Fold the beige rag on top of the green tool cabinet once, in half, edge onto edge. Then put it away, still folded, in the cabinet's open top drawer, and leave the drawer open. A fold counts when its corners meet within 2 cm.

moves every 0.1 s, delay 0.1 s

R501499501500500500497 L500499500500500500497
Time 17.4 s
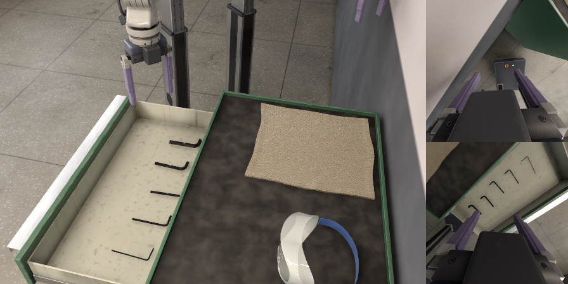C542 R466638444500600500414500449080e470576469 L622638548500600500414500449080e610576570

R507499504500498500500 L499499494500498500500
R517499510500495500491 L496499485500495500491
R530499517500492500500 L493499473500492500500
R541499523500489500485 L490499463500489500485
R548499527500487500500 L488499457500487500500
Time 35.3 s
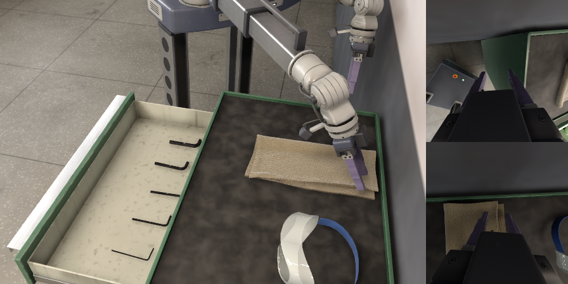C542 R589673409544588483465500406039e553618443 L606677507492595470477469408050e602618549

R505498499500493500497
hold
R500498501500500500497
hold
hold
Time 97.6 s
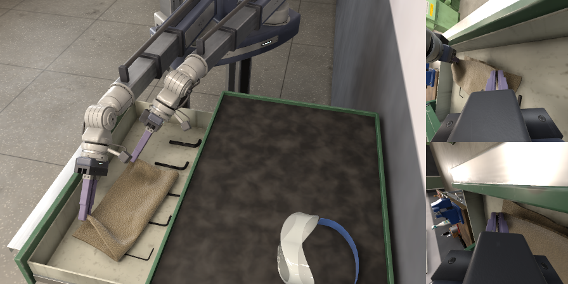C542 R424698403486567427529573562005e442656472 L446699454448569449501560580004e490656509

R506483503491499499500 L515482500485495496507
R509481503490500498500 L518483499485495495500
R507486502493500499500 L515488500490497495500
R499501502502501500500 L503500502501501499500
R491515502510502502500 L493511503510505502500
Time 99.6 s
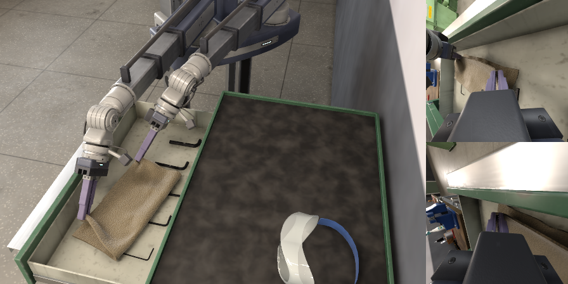C542 R422701405481572433530569566005e443656471 L449701456449571451505560580004e493656509

hold
R499502500503501502500 L499502501503501500500
R498505500506502503500 L496505502506502500500
R497507500508503505500 L494508502509503500500
R496508501510504505500 L494509502511503499500
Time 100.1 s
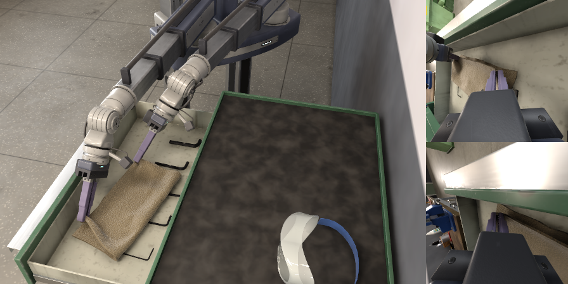C542 R422703405478574437529567568005e444656469 L448702456448573456507555583004e492656507

R496508501511504505500 L496510502512503499500
R497508500511503504500 L497509502512503498500
R498506500509502503500 L498507502510503498500
R499504501506501502510 L499505502507502498510
R500501501503501501506 L500502501504501499505
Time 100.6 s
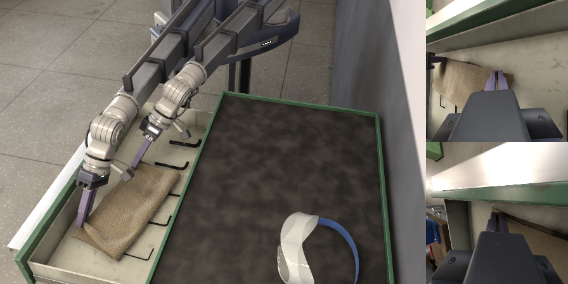C542 R420708405470582451528557577005e446656460 L446707457449581473513539591004e489656497

R500498500501500501518 L501499501501500500517
R500496499499500501500 L501497501500500501500
R500495499498500502520 L501496502499500502525
R500495498497500502500 L501496501499500502500
R500495498498500502518 L501496501499500502530
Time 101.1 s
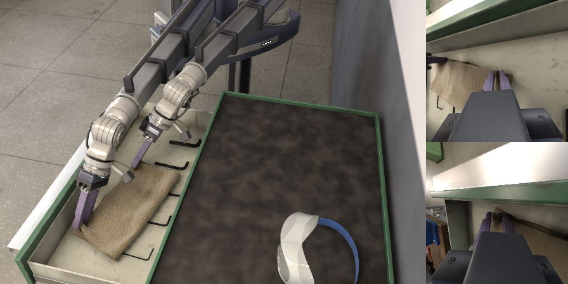C542 R419707404467581451527558577028e447656459 L446707457448581474512538592016e490656496

R500496498498500501500 L500497501
R500496498498500501500 L500497501499500501500
R500496497498500501500 L500497501499500501500
R500496497 L501497501
R501496498499500501500 L501497500500500501500
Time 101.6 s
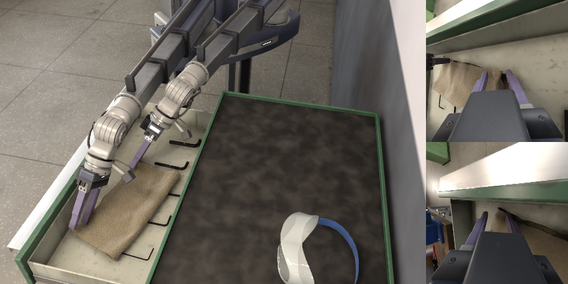C542 R419705403466578448526561575042e448656460 L446706458446579473511539591042e491656498

hold
R501498500
hold
hold
R501498501498499497500 L501493502496499503500
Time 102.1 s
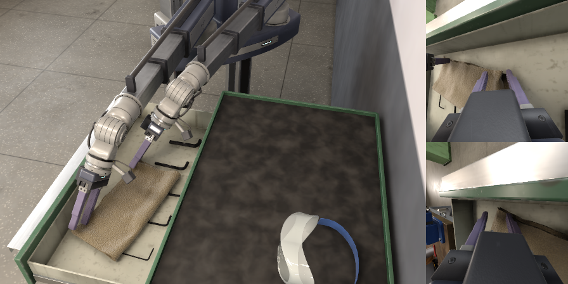C542 R419705403465578448525562574042e448656459 L446706458445579473511539591042e491656498

R500498501497498495500 L502487503493499506500
R500497501496498494500 L502482503491498507500
R500497500497498496500 L501481500490498508497
R500498500499499497500 L497485494493499506500
R501499500 L495492486498500504500
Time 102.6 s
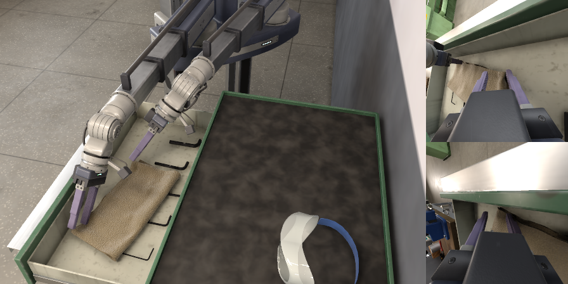C542 R419705403472577443528563572042e445656462 L446700458439569462505551586042e495656504

R501499500 L491499478502501501500
L490504475505502499500
R501499501 L491510480508502497497
R501500501501500500500 L494514486510502494500
L497514493510502493497
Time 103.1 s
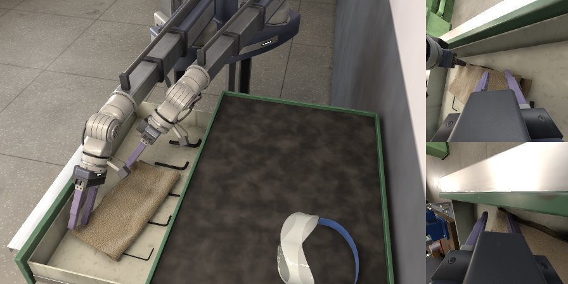C542 R419705403473578443528563573042e444656462 L441702448439572469507545589036e491656492

L499511497508502493500
L500508500506501494497
L500506501504501495500
L500502500502500498497
L501500500
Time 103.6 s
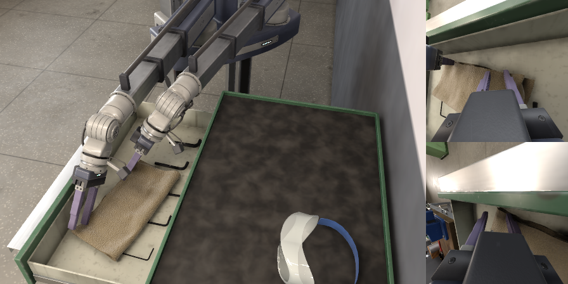C542 R419705403473578444529562573041e444656461 L441707447446581479513533593027e486656483

L501499500500500500497
hold
L501499500500500500497
hold
L501498501500500500497
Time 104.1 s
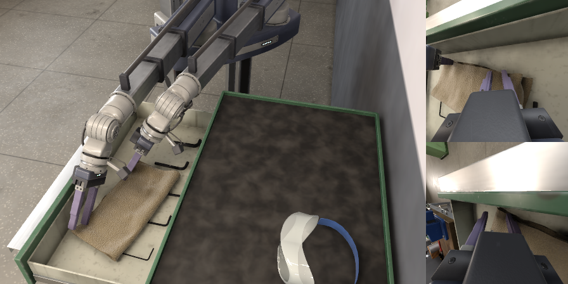C542 R419705403473578444529562573041e444656461 L441707447446582479513533594021e485656483

hold
L501498500500500500497
hold
L500498500500500500497
hold
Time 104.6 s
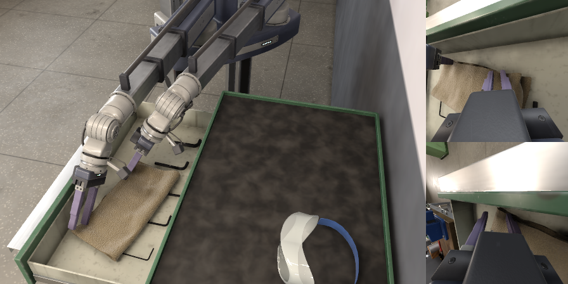C542 R419705403473578444529562573041e444656461 L441707447446582479513533594012e486656483

L500498501500500500497
hold
L501499501500500500497
hold
hold
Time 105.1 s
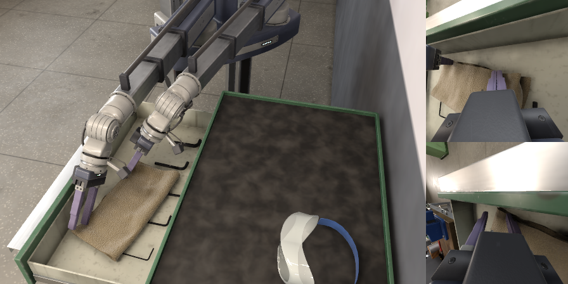C542 R419705403473578444529562573041e444656461 L441707447446582479513533594000e485656483

R500499500501500500500 L501500500501501500500
R501500499 L501501500503501499500
R501500499 L501502501504501499500
R501500499501500500500 L500502501503501499500
L500501501502501499500
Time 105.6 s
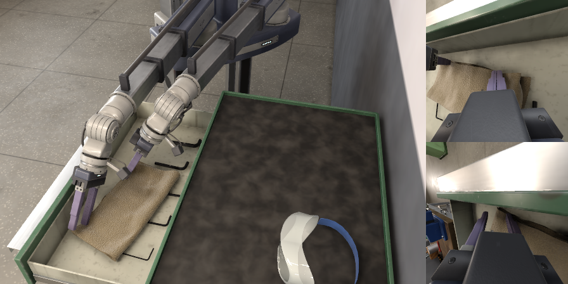C542 R419706403473579445529561574041e444656461 L441708447447583483515529595000e485656481

hold
hold
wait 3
L501500500501499500500
L501500501502499500500
L502500503
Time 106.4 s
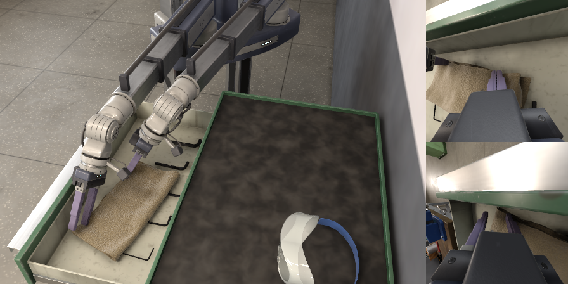C542 R419706403473579446529561574041e444656460 L441709447448584485515527595000e484656480

L503500506
L503499508
L503499509
L503499509
L504500510
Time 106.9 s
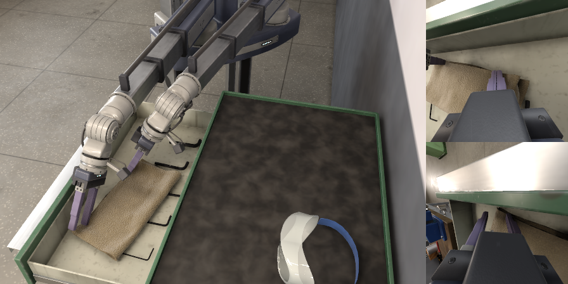C542 R419706403473579446529561574041e444656460 L442709451448584485515526595000e485656482

L504500510
L504499510
L504499509
L503499509
L503500509
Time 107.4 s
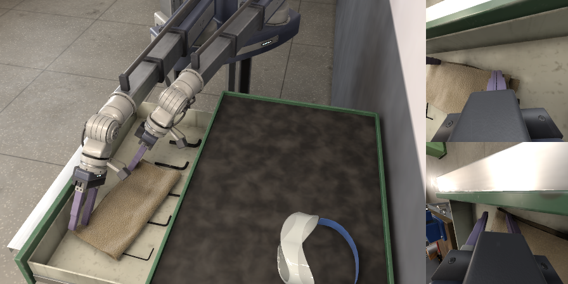C542 R419706403473579446529561574041e444656460 L443709456448584485515526595000e487656487

L503500508
L503500507
L503499506
L502499505
hold
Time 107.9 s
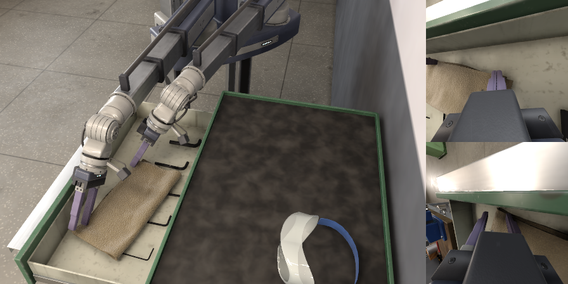C542 R419706403473579446529561574041e444656460 L444709459448584485515526595000e488656491

L501500501
hold
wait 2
L501495500496500502500
L501491501491499504500
L501487499488498506500
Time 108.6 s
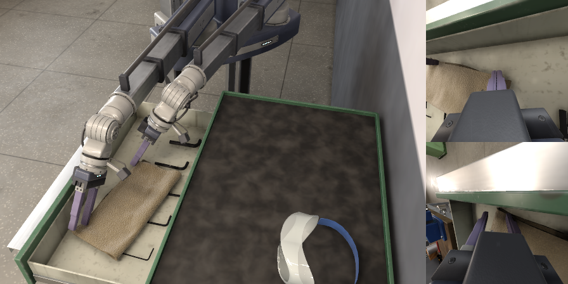C542 R419706403473579446529561574041e444656460 L445708460446582482514530594000e489656492

L500485494489497507500
L500488485492498505500
L500494479
L500500479499500499500
L501503483501500498500
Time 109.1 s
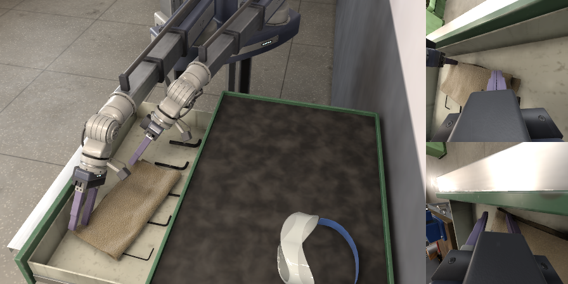C542 R419706403473579446529561574041e444656460 L444703454441575470509543590000e492656496

L501503491502500498500
hold
hold
hold
hold
L499503500502500498500
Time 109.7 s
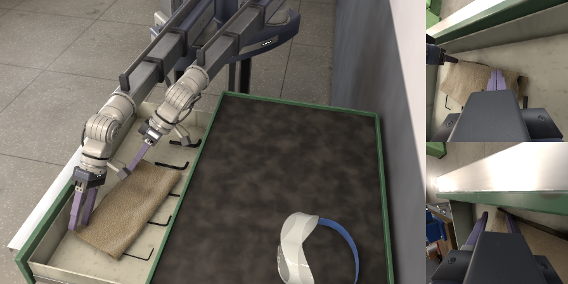C542 R419706403473579446529561574041e444656460 L444704451443577471510541591000e491656491

L498508501505501496500
L498510502508502495500
L500508503509502496500
L501505504507502498500
L503503505505501499500
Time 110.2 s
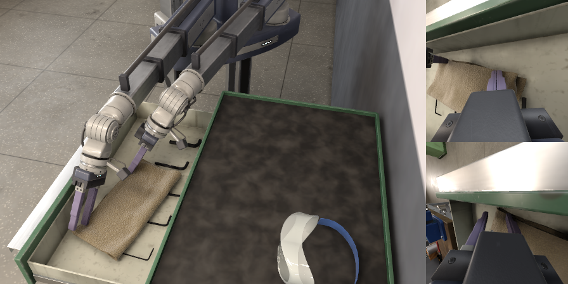C542 R419706403473579446529561574041e444656460 L443708452447583481514531594000e488656487

L503501506
L503500507
L503500508
L503500507
L503500507
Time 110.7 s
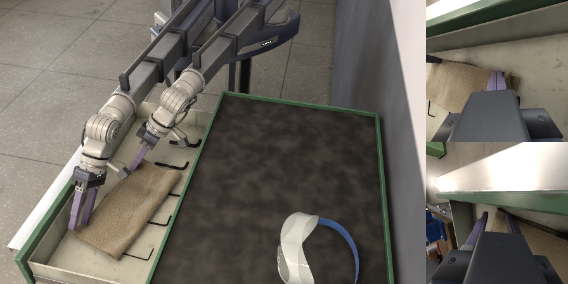C542 R419706403473579446529561574041e444656460 L445709455448584484515528595000e488656487

L503500506
L503500506
L502500505
L502500505
L502500504
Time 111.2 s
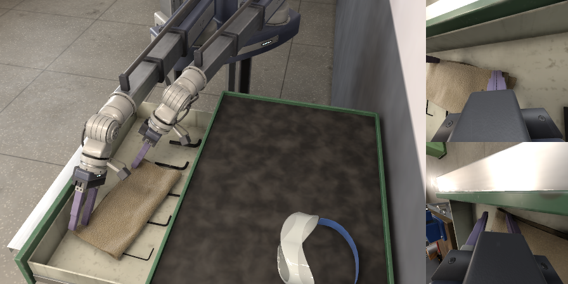C542 R419706403473579446529561574041e444656460 L446709458448584484515528595000e489656490

L502500504
L501500504
L501500505
L502500505
L502500504
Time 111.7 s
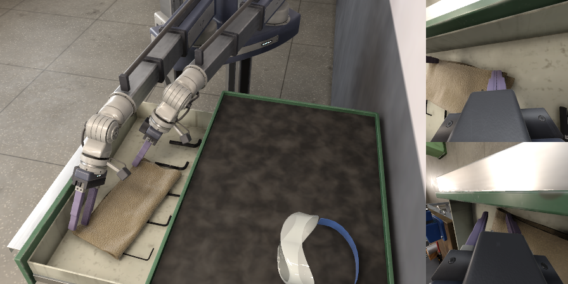C542 R419706403473579446529561574041e444656460 L446708459448584483515528595000e490656492

L502500503
hold
hold
L501501502
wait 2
L500497501498500501500
L500494502494499503500
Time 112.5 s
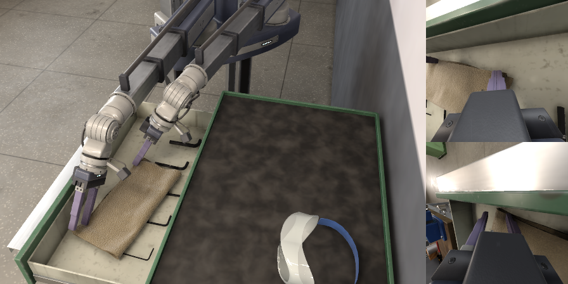C542 R419706403473579446529561574041e444656460 L446708460448584483515529595000e490656493

L500490506492498505500
L500487510492498507500
L500488518495499507500
L500491524498501506500
L501495524500501504500
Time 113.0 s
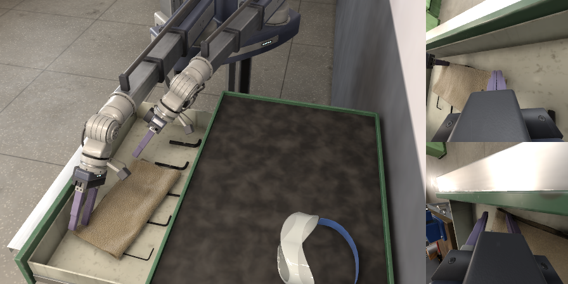C542 R419706403473579446529561574041e444656460 L446704465441576473510540591000e494656503

L501497519501501502500
L501499511
hold
hold
hold
hold
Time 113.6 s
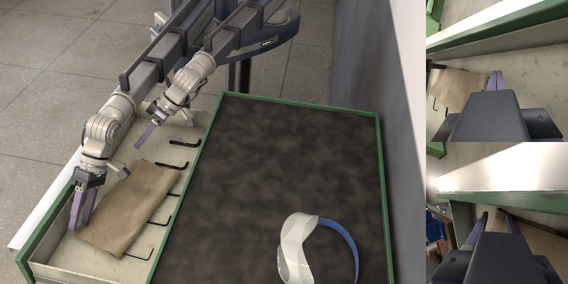C542 R419706403473579446529561574041e444656460 L446703472439575474510539591000e496656510

R501495500497500501500
R501490500493499502500
R503484503489499502500
R505481507488499501500
R507481511489499501500
R508485511491499500500
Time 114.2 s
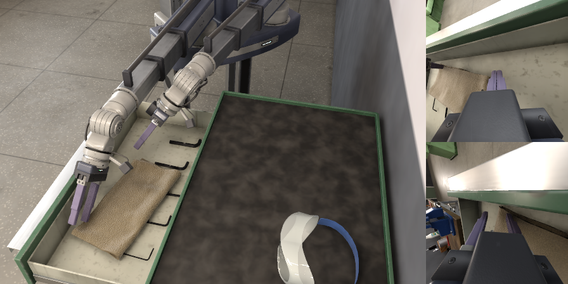C542 R420702404472572436527570567042e446656467 L446703472439575475510539592000e496656510

R506490508495499500500
hold
hold
hold
L501499494504503501537
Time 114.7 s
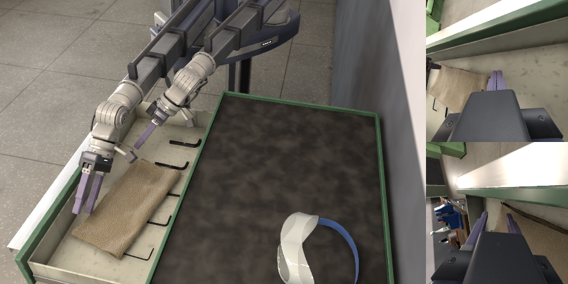C542 R422698407473566430526575561042e447656474 L446703472439575475510539592000e496656510

L501499488508506502500
R501498501500500500500 L501500480510510502500
L501501479510511500500
L499504481510512498500
R500498500 L498506486510512495500
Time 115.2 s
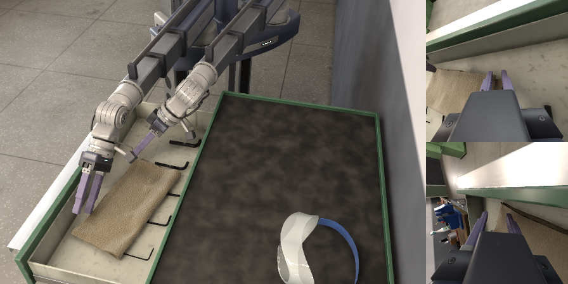C542 R422698407473566430526575561042e447656474 L446704465435576491520528594024e497656494

L497508492509511492500
L496510496508509490500
L496508500506507491500
L497506501504505493500
L500502501502502496500
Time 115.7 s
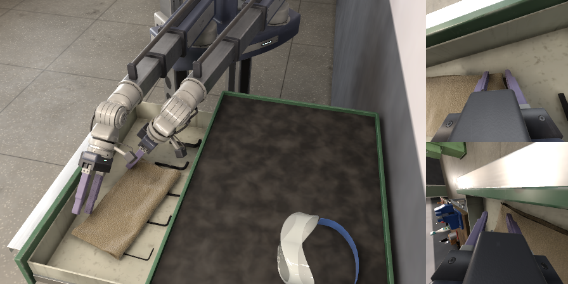C542 R422698407473566430526575561042e447656474 L444708461446583513538511592037e488656476

L500500501
hold
hold
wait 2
L500498500500500500497
hold
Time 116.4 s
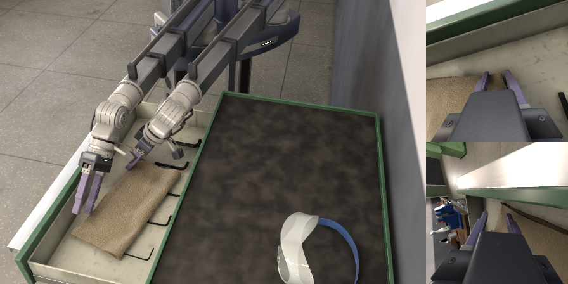C542 R422698407473566430526575561042e447656474 L444709461449585515540508591037e486656474

L500499499
L500499499500500500497
hold
L500498500500500500497
L500498500
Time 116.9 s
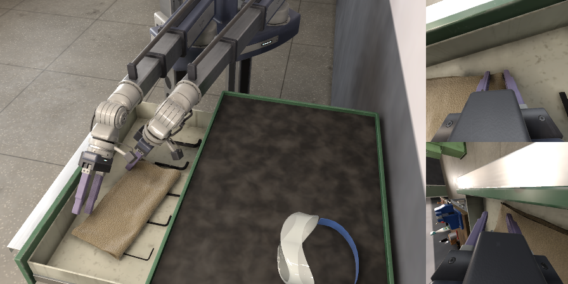C542 R422698407473566430526575561042e447656474 L443709461449585516540507591028e486656474

L500498499500500500497
hold
L500498499500500500497
hold
L500498500500500500497
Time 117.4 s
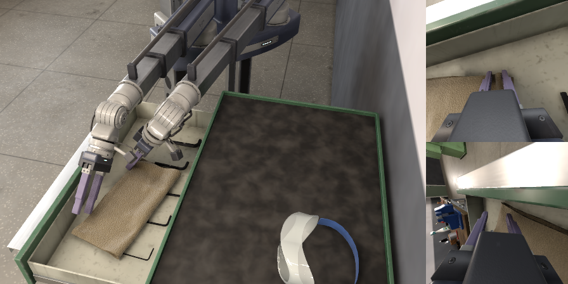C542 R422698407473566430526575561042e447656474 L443709460449585516540507591022e485656473

hold
L500498500499500500497
hold
L501498501499500500497
L502497500497499502500
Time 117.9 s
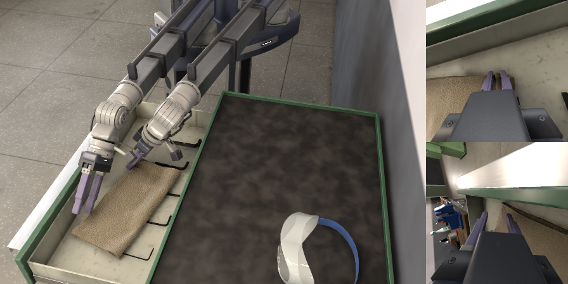C542 R422698407473566430526575561042e447656474 L443709460449585515540508591013e485656473

L503495500493497505497
L503492500489495507500
L504489500487494509497
L505487499487493509500
L506486499488492508500
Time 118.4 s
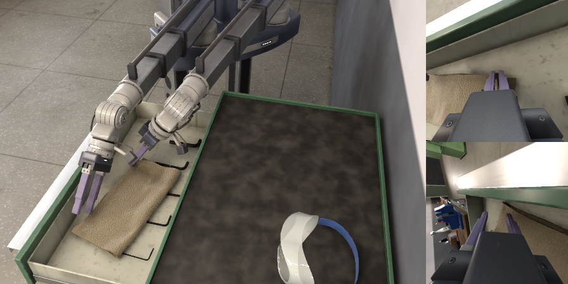C542 R422698407473566430526575561042e447656474 L444707459440580499532526591007e491656482

L505486500489492507500
L505488500490493506500
L503491500494495503500
hold
L500498500
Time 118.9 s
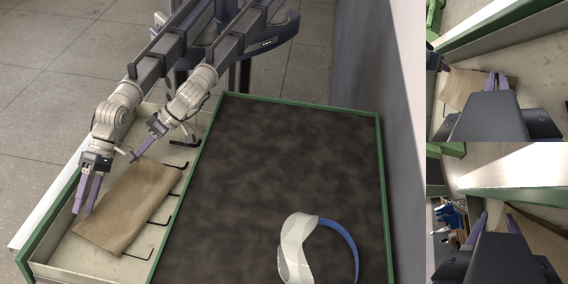C542 R422698407473566430526575561042e447656474 L446702459434573480519542589008e497656494

hold
hold
hold
L502497500497496500500
L503495500494492500500
L504492500491489501500
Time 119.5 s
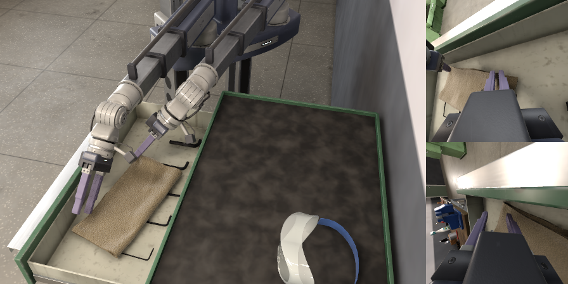C542 R422698407473566430526575561042e447656474 L446702459435573478518543589008e497656495

L505490499490487501500
L506489498489486501500
L507488497489486500500
L510487496489486500500
L511487496489487500500
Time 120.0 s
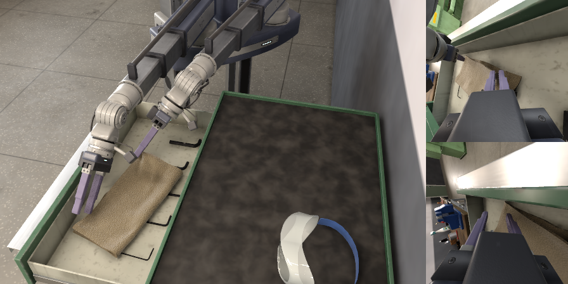C542 R422698407473566430526575561042e447656474 L448698458442566453499557582008e496656510

L513487495490489499500
L513489495492491499500
L509493497
L503496499498498500500
L501498500
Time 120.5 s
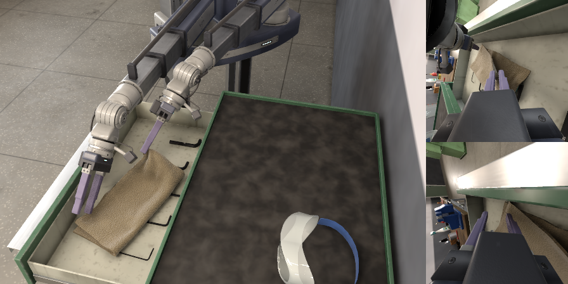C542 R422698407473566430526575561042e447656474 L454693455452559435486568572008e496656518

hold
hold
hold
L497503501502503499500
L493507501505507498500
L491511502507511498500
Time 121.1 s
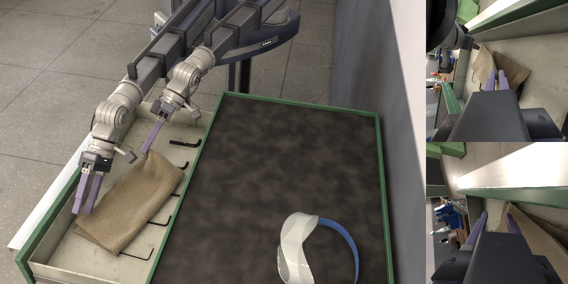C542 R422698407473566430526575561042e447656474 L453693455452559435487568572008e495656518

L492512504509512497500
L494514506510512497500
L495513506510512497500
L496511506509510497500
L497508505507508497500
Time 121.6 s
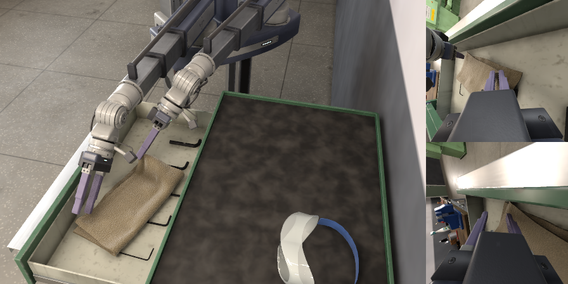C542 R422698407473566430526575561042e447656474 L449700457445570455505557582008e495656508

L499504503504505498500
L501501501
L501499501501500500500
hold
hold
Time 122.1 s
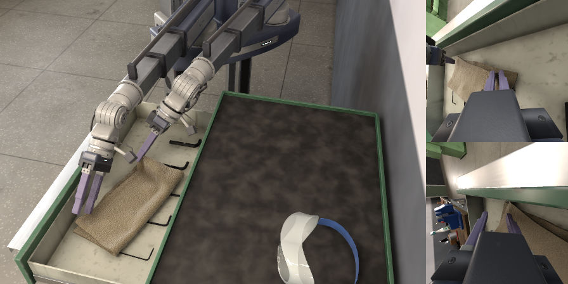C542 R422698407473566430526575561042e447656474 L448703458443574464513551585008e495656503

R501501501502500500500 L499502501502502499500
R500504501504500500500 L498505502504503497500
R500507501506501500500 L498508502506504496500
R500508502507501500500 L498508503507505496500
R500507502506501500500 L499507502507505496500
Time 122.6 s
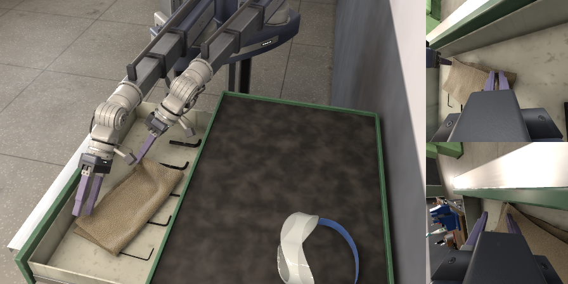C542 R422700407473569433526572564042e447656472 L448705459445578470517546587008e493656500

R500506501505501500500 L500505502505504497500
R501505501505501500500 L500503502504503497500
R501503500 L500502501503502498500
R501501500502500500500
hold
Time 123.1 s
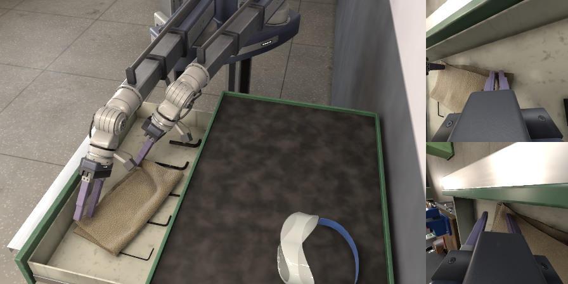C542 R422704407472575440527566570042e447656468 L447708459448583480525537589008e491656494

R501498501 L501498501
hold
hold
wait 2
R500500500501500499500 L501499501501501500500
R500502500502501499500 L500501501503502499500
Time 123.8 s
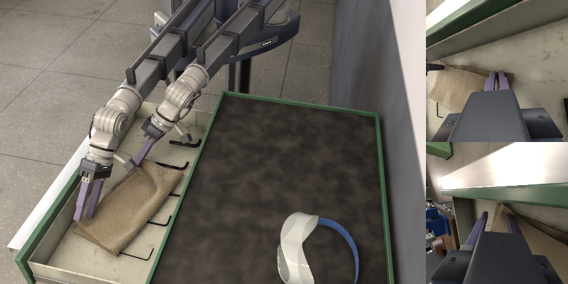C542 R422704407472576441527565571042e447656468 L447708459448583481525537590008e491656494

R500502500503501499500 L500501500504501499500
R501501500 L500501500503501499500
R500500500
R500500499501500500500
R499499498
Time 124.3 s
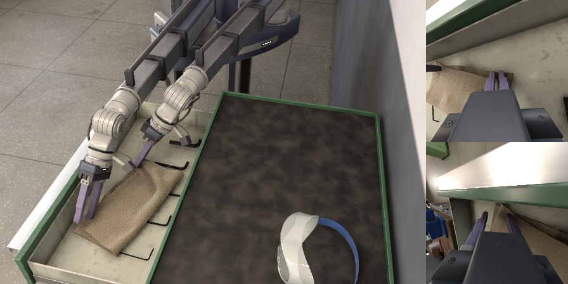C542 R421705407473578444529563573042e446656466 L447709460448585486528532590007e490656491

R499499497
R499498496
R498498496
R498498495
R498498495
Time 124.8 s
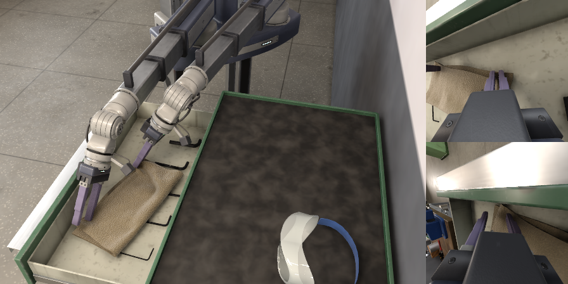C542 R421705405473578444529562573042e446656464 L447709460448584486528532590007e490656491

R498498495
R499498496
R499498497
hold
R500498499
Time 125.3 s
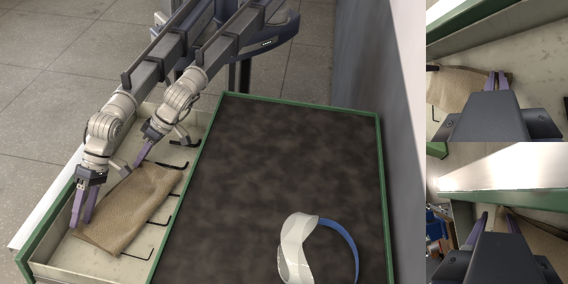C542 R420705404473578444529562573042e445656462 L447709459448584486528532590007e490656491

hold
hold
L501497500497499501505
L501495500495498502518
L501494501494498502500
L501495502494499501533
